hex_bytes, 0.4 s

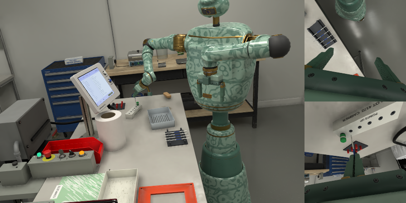R -195 646 1775, -58 70 41, -57 1 -82, 2. L 233 497 1229, 0 100 0, 74 0 -67, 110. Base. Camera 769, -4 37 93, 99 11 0

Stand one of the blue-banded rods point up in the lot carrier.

82480D82862F7F0654FFF800800800800800800000800800800
